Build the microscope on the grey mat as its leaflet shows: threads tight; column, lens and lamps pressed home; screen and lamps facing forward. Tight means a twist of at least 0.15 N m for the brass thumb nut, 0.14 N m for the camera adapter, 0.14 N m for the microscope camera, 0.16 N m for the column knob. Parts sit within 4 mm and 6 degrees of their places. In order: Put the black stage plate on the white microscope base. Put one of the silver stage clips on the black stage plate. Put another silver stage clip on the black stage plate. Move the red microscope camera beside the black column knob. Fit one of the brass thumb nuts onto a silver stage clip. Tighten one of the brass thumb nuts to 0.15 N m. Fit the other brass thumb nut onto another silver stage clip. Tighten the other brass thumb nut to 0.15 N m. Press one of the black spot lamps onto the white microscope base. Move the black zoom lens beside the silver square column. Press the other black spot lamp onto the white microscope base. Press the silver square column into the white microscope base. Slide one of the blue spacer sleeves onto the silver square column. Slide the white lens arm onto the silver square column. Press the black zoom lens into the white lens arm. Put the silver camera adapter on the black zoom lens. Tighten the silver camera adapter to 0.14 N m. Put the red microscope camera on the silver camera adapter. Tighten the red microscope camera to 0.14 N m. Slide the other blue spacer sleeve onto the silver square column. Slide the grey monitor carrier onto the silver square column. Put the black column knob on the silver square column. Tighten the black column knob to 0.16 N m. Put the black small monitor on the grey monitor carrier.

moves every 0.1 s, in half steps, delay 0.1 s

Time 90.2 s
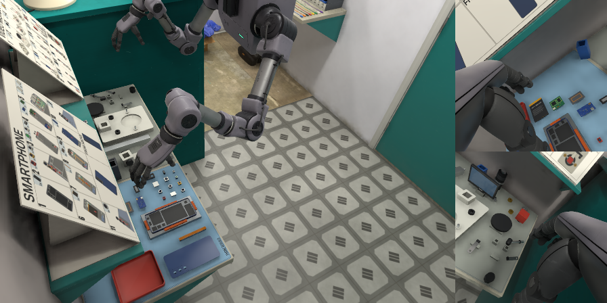C547 R400691586500600500412500453096t515488623i526605624m505606625r484606622l460602603e460708626 L454691405500600500588500547096t515512623i526395624m505394625r484394622l460398603e528690456

hold
L504514507
L511536515500500496500
L526558529499502494500
L542570545499502491500
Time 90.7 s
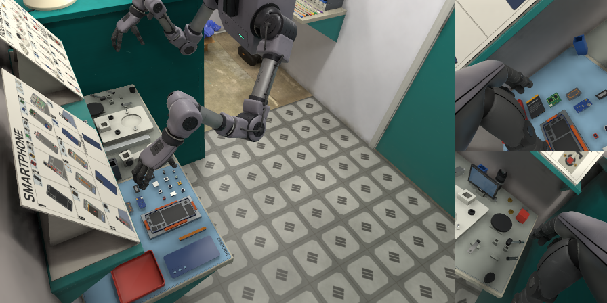C547 R400691586500600500412500453096t515488623i526605624m505606625r484606622l460602603e460708626 L457698408502600500588498547096t515512623i526395624m505394625r484394622l460398603e532694459

L555572556498500489500
L563566561498500489500
L566558563498502489500
L568554562498502489500
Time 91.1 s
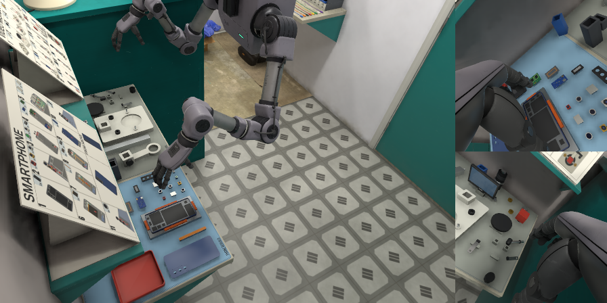C547 R400691586500600500412500453096t515488623i526605624m505606625r484606622l460602603e460708626 L470713422510599498588492546096t515512623i526395624m505394625r484394622l460398603e548703467

L569554564499502491500
L567554565500502493500
L570558566502502492500
L570560566502502492500
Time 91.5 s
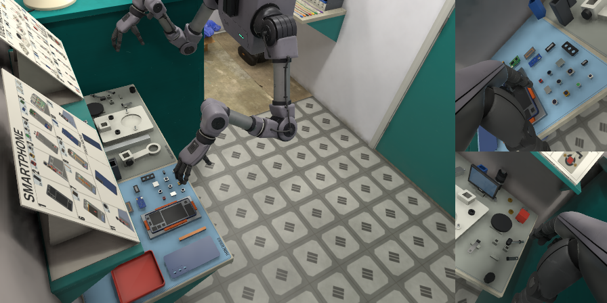C547 R400691586500600500412500453096t515488623i526605624m505606625r484606622l460602603e460708626 L486725436516599497588487545096t515512623i526395624m505394625r484394622l460398603e568707477

L566558563500504493500
L567556561501504495500
L570558561503502494500
L572560560503502494500
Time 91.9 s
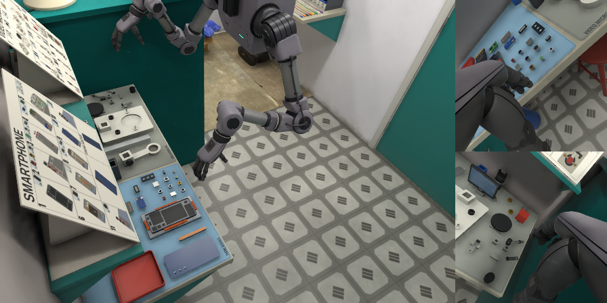C547 R400691586500600500412500453096t515488623i526605624m505606625r484606622l460602603e460708626 L501737449521598497588483543096t515512623i526395624m505394625r484394622l460398603e585708490

L571558559504502495500
L572558558504502495500
L572560558504502495500
L570560557504502495500
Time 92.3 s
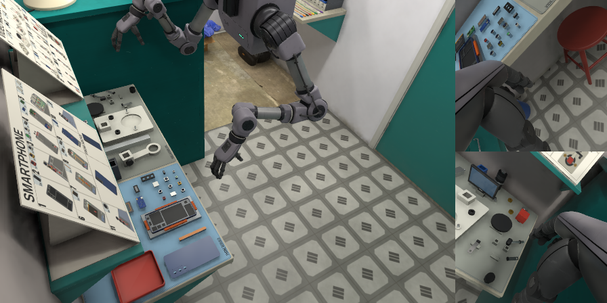C547 R401691586500600500412500453096t515488623i526605624m505606625r484606622l460602603e460708626 L517750462524597499588478541096t515512623i526395624m505394625r484394622l460398603e600703506

L570562557506502494500
L570564557506500494500
L571562559506500494500
L570560561506502494500
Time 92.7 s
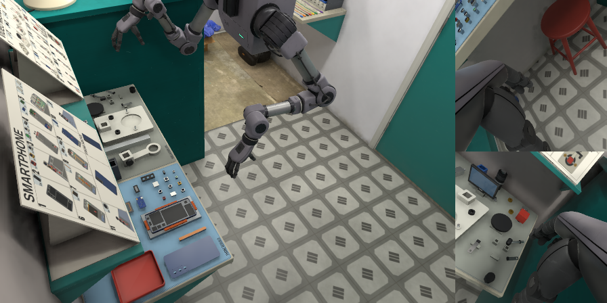C547 R400691586500600500412500453096t515488623i526605624m505606625r484606622l460602603e460708626 L532764475528596503588473540096t515512623i526395624m505394625r484394622l460398603e609696522

L573552562506502494500
L575542563505500493500
L570528557505500493500
L552510542
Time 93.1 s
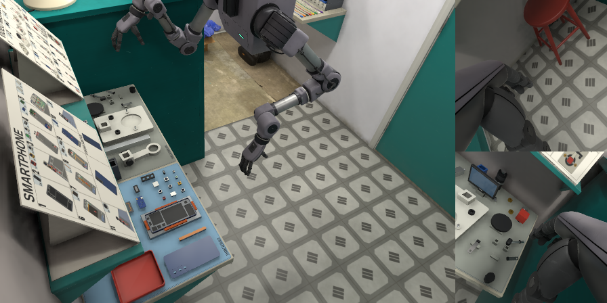C547 R400691586500600500412500453096t515488623i526605624m505606625r484606622l460602603e460708626 L548773489533594506587467538096t515512623i526395624m505394625r484394622l460398603e615687535

L531500522501500497500
hold
hold
hold
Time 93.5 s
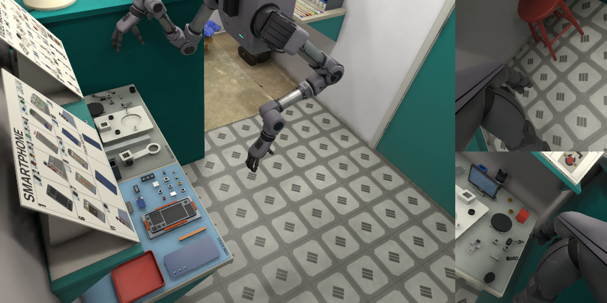C547 R400691586500600500412500453096t515488623i526605624m505606625r484606622l460602603e460708626 L552773492534594507586466538096t515512623i526395624m505394625r484394622l460398603e617684538

hold
hold
Rr501490501l500498501
Rr504458494l505476507
Rr505437467l511447495
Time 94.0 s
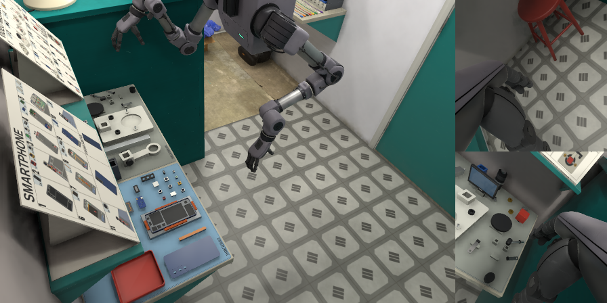C547 R400691586500600500412500453096t515488623i526605624m505606625r485592623l462596606e460708626 L552773492534594507586466538096t515512623i526395624m505394625r484394622l460398603e616684538

Rr504448447l512439467
Rr501476456l507460453
Rr500495478l502488465
Rr500499493l499501484
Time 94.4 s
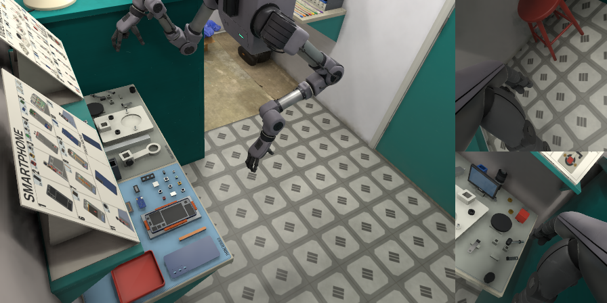C547 R400691586500600500412500453096t515488623i526605624m505606625r489540571l473536566e460708626 L552773492534594507586466538096t515512623i526395624m505394625r484394622l460398603e616684538

Rr500500495l500501494
R494498494499498503500l500500496
R485494486501494506500
R472496475503486510500
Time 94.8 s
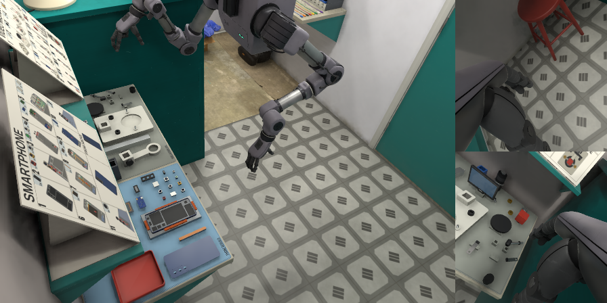C547 R399691585498600500413498451096t515488623i526605624m505606625r489540567l473537560e460708623 L552773492534594507586466538096t515512623i526395624m505394625r484394622l460398603e616684538

R460506467507478512500
R459510473509478511500
R467508482507482508500
R479504491503488505500
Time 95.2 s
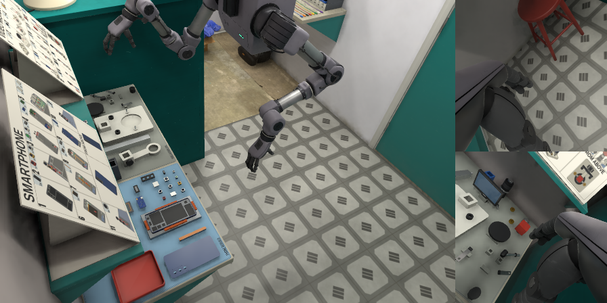C547 R390692579490599504422495438096t515488623i526605624m505606625r489540566l473537560e458708615 L552773491534594507586466538096t515512623i526395624m505394625r484394622l460398603e616684538

L501502502
hold
hold
hold
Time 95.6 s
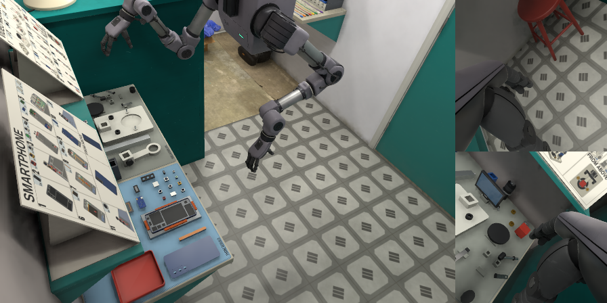C547 R389692579489599504423494436096t515488623i526605624m505606625r489540566l473537560e458707615 L552773492534594507586466538096t515512623i526395624m505394625r484394622l460398603e616684538

R500496500 L500494500
R500482500e498482501 L500480500e502480496
R500464500e498464501 L500464500e502464496
R500452500e496456500 L500454500e503456498
R500454500e495458499 L500454500e503458498
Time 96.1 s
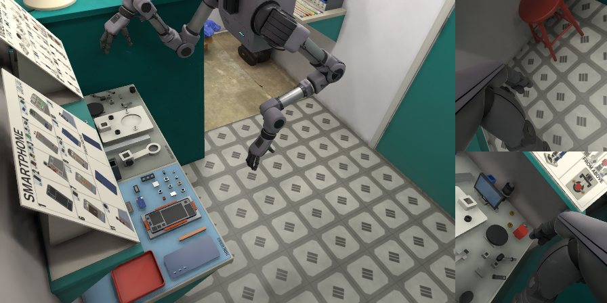C547 R389687579489599504423494436096t515488623i526605624m505606625r489540566l473537560e457701615 L552768492534594507586466538096t515512623i526395624m505394625r484394622l460398603e617678537

R500460500e497460499 L500458500e501460497
R500464500e503462501 L500464500e499464498
R500474500e509466504 L498474501e495468499
R500490500e509482504 Le496484500
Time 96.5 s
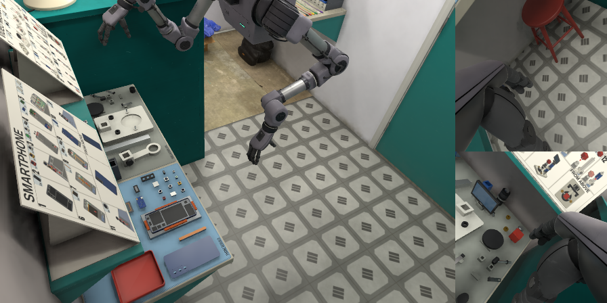C547 R389678579489599504423494436096t515488623i526605624m505606625r489540566l473537560e457693615 L552759492534594507586466538096t515512623i526395624m505394625r484394622l460398603e617669537

hold
hold
hold
hold
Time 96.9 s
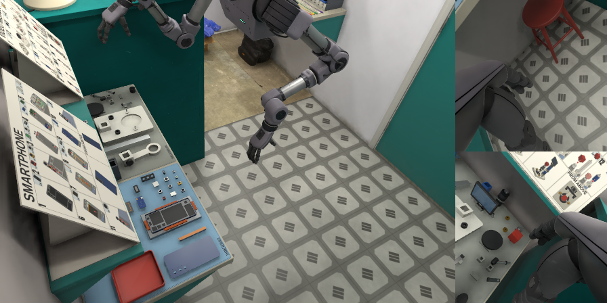C547 R389677579489599504423494436096t515488623i526605624m505606625r489540566l473537560e458692615 L552758492534594507586466538096t515512623i526395624m505394625r484394622l460398603e617669538

R488504486499496498500
R472514472499494498500
R463538459498490497500 L499500498
R461564453498488497500
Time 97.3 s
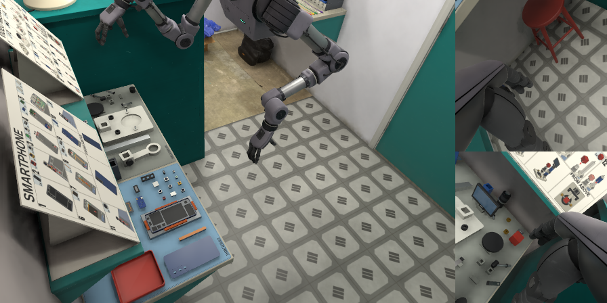C547 R385680574490599503425495434096t515488623i526605624m505606625r489540566l473537560e457692610 L552758492534594507586466538096t515512623i526395624m505394625r484394622l460398603e616669538

R462578450499488498500
R464582449499488498500
R464586449501488497500
R465582451501488497500
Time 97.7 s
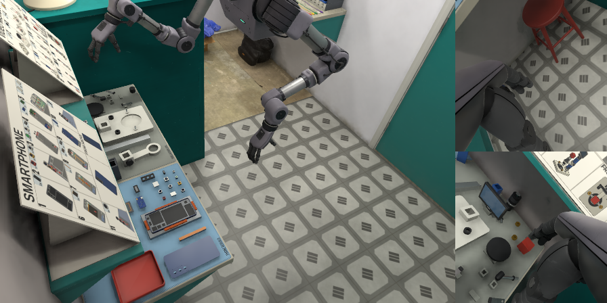C547 R377697563493600502432497427096t515488623i526605624m505606625r489540566l473537560e459692602 L552758492534594507586466538096t515512623i526395624m505394625r484394622l460398603e616669538

R462578450498488497500
R456578447498486497500
R450574446498486497500
R450568446498488497500
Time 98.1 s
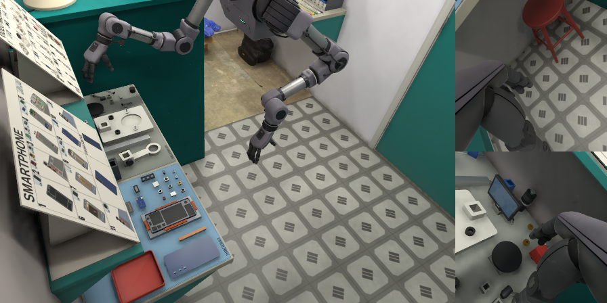C547 R368714552497600501439499420096t515488623i526605624m505606625r489540566l473537560e454688595 L552758492534594507586466538096t515512623i526395624m505394625r484394622l460398603e617669538

R455570445498488497500
R460574447499488498500
R475564464500492500500
R490546483498496501500
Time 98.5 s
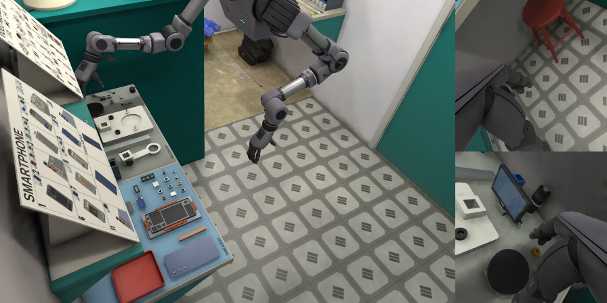C547 R359730541501600501447501415096t515488623i526605624m505606625r489540566l473537560e446679587 L552758492534594507586466538096t515512623i526395624m505394625r484394622l460398603e617669538

R497526495
hold
R500500500
hold
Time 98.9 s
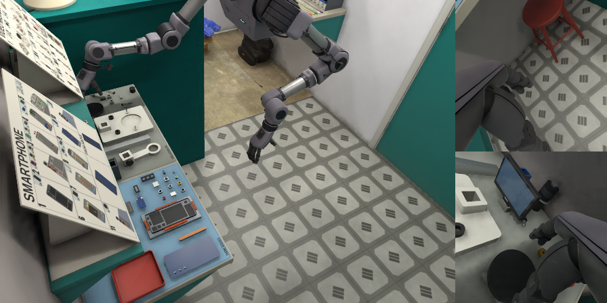C547 R358734539500600500448500415096t515488623i526605624m505606625r489540566l473537560e445679587 L552758492534594507586466538096t515512623i526395624m505394625r484394622l460398603e617669538

R500504500
R498520501
R498538501
R500542500498500501500
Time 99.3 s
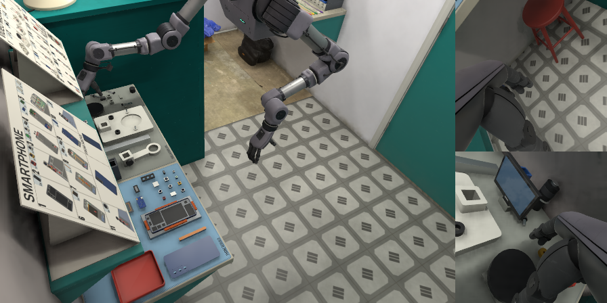C547 R358737540500600500448500415096t515488623i526605624m505606625r489540566l473537560e444678586 L552758492534594507586466538096t515512623i526395624m505394625r484394622l460398603e617669538

R500538500t500502501i500499501m500498500
R501532502t500505501i500495501m500495500
R500522500t500504501
R500512500t500504501i500496500m500495500
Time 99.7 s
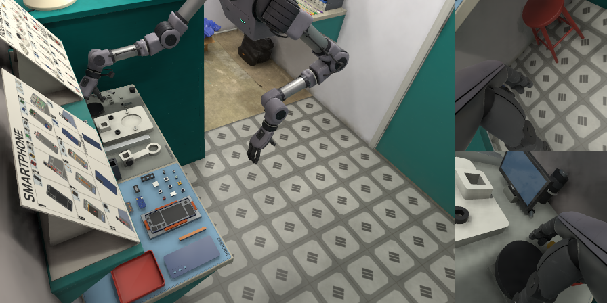C547 R359745540500600499448499415096t515491624i525600626m505603625r489540566l473537560e443676586 L552758492534594507586466538096t515512623i526395624m505394625r484394622l460398603e617669538

Rt500506500i500504499m500495500
Rm500495500
Rt500505500m500495500
Rt500505500m500499500
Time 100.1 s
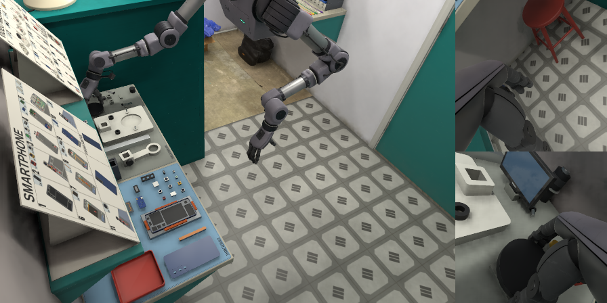C547 R359746540500600499448499415089t515497624i526602626m505598625r489540566l473537560e443676586 L552758492534594507586466538096t515512623i526395624m505394625r484394622l460398603e617669538

Rt500503500
Rt500514501i500495501m500494500r500500498l500500499
Rt501526501i499488503m500487500r500500497l500500497
Rt501535498i499484503m500482499r500500497
Rt501533498m500481499r500500497
R501486497t502534497i499486502m500480498r500500497l500500498
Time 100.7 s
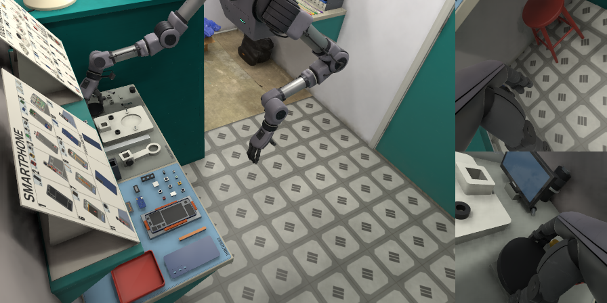C547 R359746540500600499448499415083t515501625i525599626m505598625r489540564l473537557e443676586 L552758492534594507586466538096t515512623i526395624m505394625r484394622l460398603e617669538

R502464496500498500500i499486502r500500497l500500498
R512454493501488502500m500480499r500500497l500500498
R531462487504474500500r500501497l500500498
R545474481506466499500
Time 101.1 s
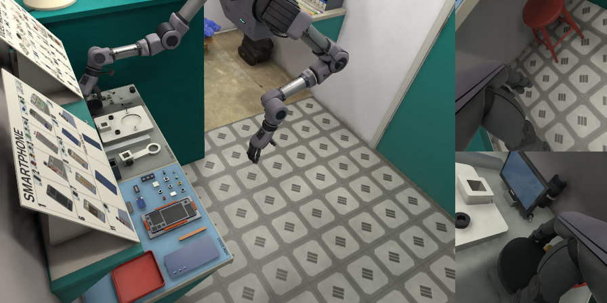C547 R361739539499600500453499412082t514501625i525599626m505598625r489540560l473537555e446679586 L552758492534594507586466538096t515512623i526395624m505394625r484394622l460398603e617669538

R548482479506464499500r500501498l500501498
R548488484505464497500
R547490485503464498500r500501498l500501498
R544490484502462499500
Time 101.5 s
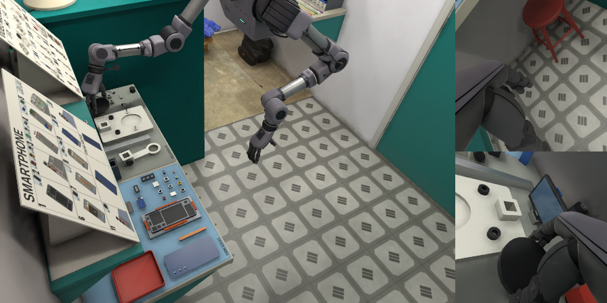C547 R371735535499600504478504402082t515501625i525599626m505598625r488541557l473538553e450681584 L552758492534594507586466538096t515512623i526395624m505394625r484394622l460398603e617669538

R542494485502462499500
R543494487502462499500r500501499l500501499
R541494488502464499500
R540496489502464499500
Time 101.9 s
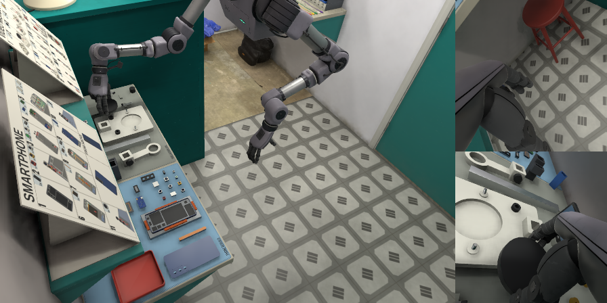C547 R381734532497600505507505400082t515501625i525599626m505598625r488542556l473539551e452682582 L552758492534594507586466538096t515512623i526395624m505394625r484394622l460398603e617669538

R537498488499464498500
R533498486499464498500
R530500485501464497500
R530500485501464497500
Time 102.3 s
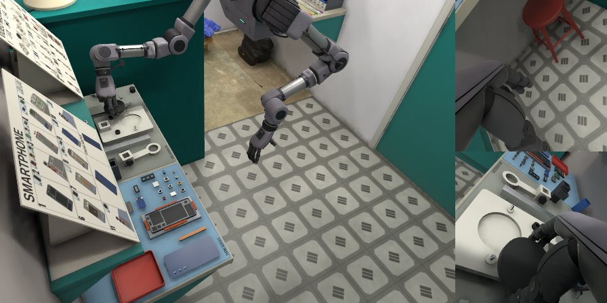C547 R389733529497600504534505406082t515501625i525599626m505598625r488543556l472539551e452680579 L552758492534594507586466538096t515512623i526395624m505394625r484394622l460398603e617669538

R530500485501464497500
R532500484499462498500
R529502483499464498500t504533498l500501500
R529500483499464498500
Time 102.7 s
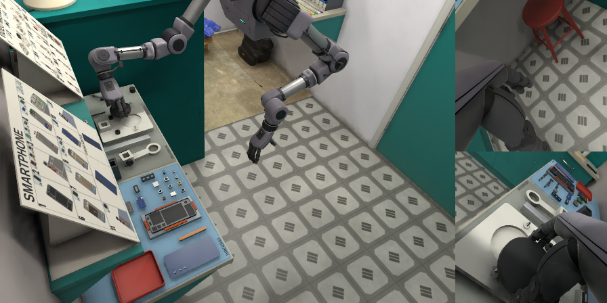C547 R396734526497600503559504419082t515501625i525599626m505598625r488543556l472539551e452677574 L552758492534594507586466538096t515512623i526395624m505394625r484394622l460398603e617669538

R529500483498464497500
R530506485498464497500
R530512485498464497500
R525522488498472497500
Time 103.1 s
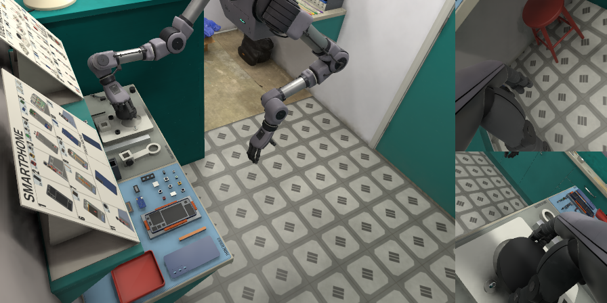C547 R402735522498600501579502439082t516501625i525599626m505597625r488543556l472540551e451673569 L552758492534594507586466538096t515512623i526395624m505394625r484394622l460398603e617669538

R512532493499484498500
R506530499
R500512500t501533498
hold
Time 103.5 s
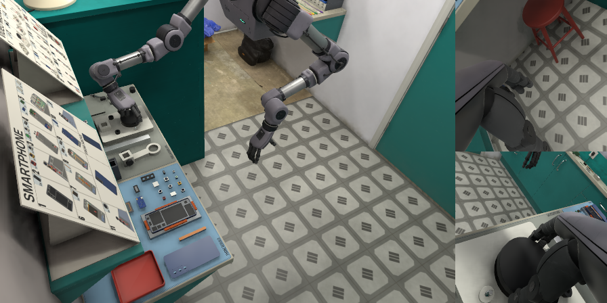C547 R405741521500600500585500448082t516501625i525599626m505597625r488543556l472540551e449670567 L552758492534594507586466538096t515512623i526395624m505394625r484394622l460398603e617669538

hold
R500500500
R500502500
R499504498
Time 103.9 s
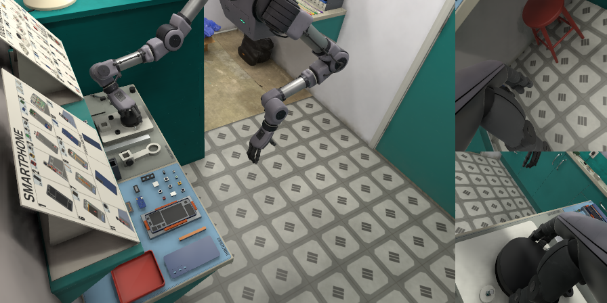C547 R405741521499600500585500447082t515501625i525598626m505597625r488543556l472540551e449670567 L552758492534594507586466538096t515512623i526395624m505394625r484394622l460398603e617669538

R498504497
R498504497
hold
R500502500i500488502
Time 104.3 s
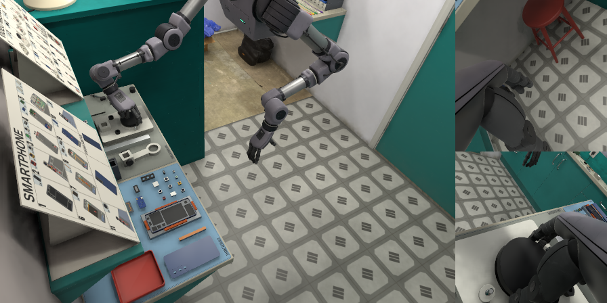C547 R405742520499600500585501447082t515501625i525598626m505597625r488543556l472540551e448668567 L552758492534594507586466538096t515512623i526395624m505394625r484394622l460398603e617669538

hold
hold
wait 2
R501500502
R501502502
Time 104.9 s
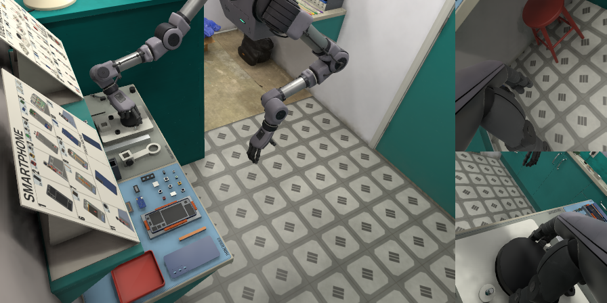C547 R405742520499600500585501447082t515501625i525598626m505597625r488543556l472540551e448669567 L552758492534594507586466538096t515512623i526395624m505394625r484394622l460398603e617669538

R500506500
R500506500
R500500500
hold
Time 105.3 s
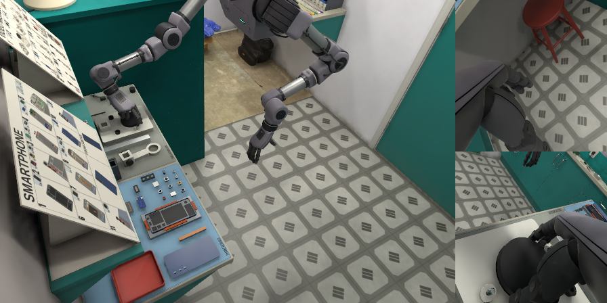C547 R405742520500600500585500447082t515501625i525599626m505597625r488543556l472540551e448668567 L552758492534594507586466538096t515512623i526395624m505394625r484394622l460398603e617669538

hold
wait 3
R500498500t501522500i500492502m500487500
Rt500505500i500498500m500497500
R500498500t500499500i500501500m500501500
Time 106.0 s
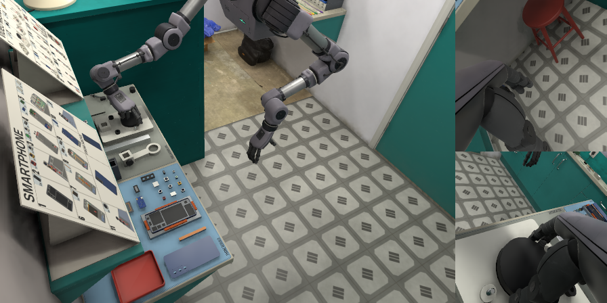C547 R405742520500600500585500447083t515501625i525599626m505598625r488543556l472540551e448669567 L552758492534594507586466538096t515512623i526395624m505394625r484394622l460398603e617669538

hold
Rt500500501m500501500
Rt500500501i500501500m500501500
R500496500t500497500i500502499m500503500
